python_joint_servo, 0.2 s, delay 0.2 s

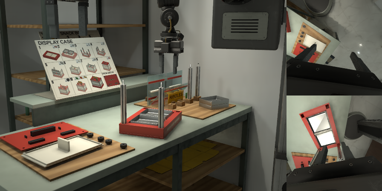R joints 103 21 -113 136 -69 -4 113, 366 -160 255, 0 0 -100, -100 4 0, 45. L joints -29 132 28 118 -64 28 145, 432 421 427, 0 0 -100, 0 100 0, 110. Torso joints 914. Base. Camera -50 1121 454, 37 -90 -22, -92 -38 0
right.servo_j([1.790, 0.366, -1.968, 2.366, -1.200, -0.078, 1.980])
right.gripper.move(0.045)
left.servo_j([-0.502, 2.312, 0.486, 2.059, -1.118, 0.483, 2.537])
left.gripper.move(0.110)
torso.move(0.914)
base.move(0.000, 0.000, 0.000)

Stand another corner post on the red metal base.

right.servo_j([1.803, 0.655, -2.026, 2.410, -1.224, -0.106, 1.784])
left.servo_j([-0.504, 2.310, 0.485, 2.061, -1.117, 0.480, 2.538])
